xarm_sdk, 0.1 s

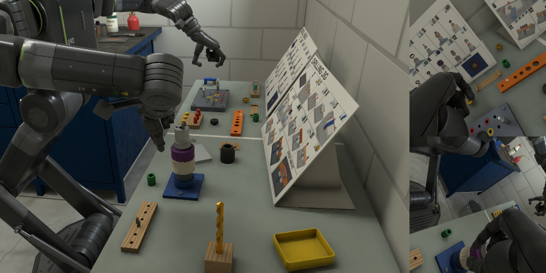R 400 -341 979, 9 20 -98, -53 84 13, 4, tips 15 34 125, 16 60 125, 7 44 73, -10 39 65, -22 40 59. L 432 272 971, 0 -1 -100, -100 0 0, 33, tips 15 -14 108, 16 -80 109, 6 -44 74, -10 -41 66, -22 -40 60. Base. Camera 595 -978 1334, -13 88 -46, 99 14 -1
right.set_servo_cartesian([399.9, -341.2, 979.3, 172.7, 10.5, -148.8])
right.set_gripper_position(33)
right.move_thumb(14.7, 33.5, 124.5)
right.move_index(15.7, 60.1, 125.4)
right.move_middle(6.6, 44.4, 73.0)
right.move_ring(-9.6, 39.4, 64.8)
right.move_little(-21.6, 40.0, 58.8)
left.set_servo_cartesian([431.6, 271.7, 971.4, 179.9, -0.3, -90.1])
left.set_gripper_position(288)
left.move_thumb(15.2, -14.1, 107.8)
left.move_index(16.1, -79.8, 108.8)
left.move_middle(6.3, -43.6, 74.3)
left.move_ring(-9.9, -40.7, 65.6)
left.move_little(-21.6, -39.5, 59.7)
base.move(0.0, 0.0, 0.0)

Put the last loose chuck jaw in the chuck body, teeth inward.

right.set_servo_cartesian([380.5, -386.6, 936.2, 172.7, 10.8, -164.0])
right.set_gripper_position(37)
right.move_thumb(14.8, 33.6, 124.6)
right.move_middle(6.6, 44.5, 73.2)
right.move_ring(-9.6, 40.0, 65.7)
right.move_little(-20.7, 39.0, 59.7)
left.set_servo_cartesian([431.6, 271.9, 971.4, 180.0, -0.3, -90.1])
left.set_gripper_position(290)
left.move_thumb(15.2, -14.0, 107.8)
left.move_index(16.1, -79.9, 108.8)
left.move_middle(6.3, -44.1, 74.6)
left.move_ring(-9.9, -40.7, 65.0)
left.move_little(-21.5, -39.5, 59.8)
